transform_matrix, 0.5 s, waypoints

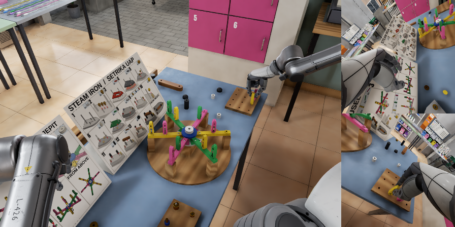R 681 -300 75, 0 0 -100, 83 56 0, 0, tips 17 40 134, 17 62 135, 7 48 68, -11 45 61. L 484 532 244, 0 0 -100, -92 40 0, 32, tips 15 -27 134, 25 -75 135, 7 -75 135, -11 -44 71. Base. Camera -8 464 804, 68 -34 -66, -46 -89 -2
right matrix: -0.557 0.830 -0.002 0.681 0.830 0.557 0.000 -0.300 0.001 -0.002 -1.000 0.075; gripper: 0.000; thumb: 0.017 0.040 0.134; index: 0.017 0.062 0.135; middle: 0.007 0.048 0.068; ring: -0.011 0.045 0.061
left matrix: -0.400 -0.916 0.002 0.484 -0.916 0.400 0.000 0.532 -0.001 -0.002 -1.000 0.244; gripper: 0.032; thumb: 0.015 -0.027 0.134; index: 0.025 -0.075 0.135; middle: 0.007 -0.075 0.135; ring: -0.011 -0.044 0.071
base: 0.000 0.000 0.000

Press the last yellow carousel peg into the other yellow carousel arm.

right matrix: -0.550 0.835 -0.002 0.681 0.835 0.550 0.000 -0.298 0.000 -0.002 -1.000 0.129; thumb: 0.020 0.068 0.122; index: 0.023 0.035 0.123; ring: -0.011 0.046 0.061
left matrix: -0.400 -0.916 0.004 0.484 -0.916 0.400 0.000 0.532 -0.001 -0.003 -1.000 0.244; thumb: 0.014 -0.026 0.134; index: 0.025 -0.074 0.135; middle: 0.007 -0.076 0.135
